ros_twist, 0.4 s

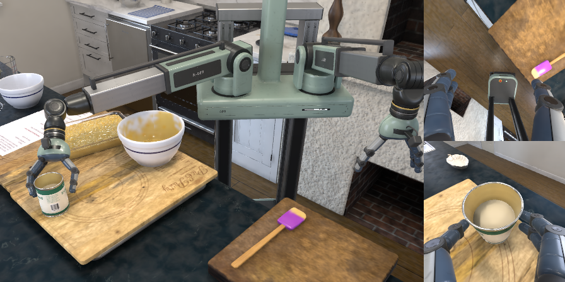R 576 -719 103, 79 7 -61, 9 -100 0, 88, tips 0 -53 146, 12 52 147, -12 51 147. L 683 169 231, 0 0 -100, 0 -100 0, 126, tips 0 75 145, 12 -74 147, -12 -74 147. Camera 1475 -315 805, -85 4 -52, 5 100 0

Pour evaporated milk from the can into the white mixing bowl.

right_twist: {linear: {x: 0.009, y: 0.000, z: -0.008}, angular: {x: 0.00, y: 0.00, z: 0.00}}
right_gripper: {position: 0.063}
right_thumb: {thumb_x: 0.000, thumb_y: 0.013, thumb_z: 0.000}
right_index: {index_x: 0.000, index_y: -0.017, index_z: 0.000}
right_middle: {middle_x: 0.000, middle_y: -0.017, middle_z: 0.000}
left_twist: {linear: {x: 0.000, y: 0.000, z: 0.000}, angular: {x: 0.00, y: 0.00, z: 0.00}}
left_gripper: {position: 0.126}
left_thumb: {thumb_x: 0.000, thumb_y: 0.000, thumb_z: 0.000}
left_index: {index_x: 0.000, index_y: 0.000, index_z: 0.000}
left_middle: {middle_x: 0.000, middle_y: 0.000, middle_z: 0.000}
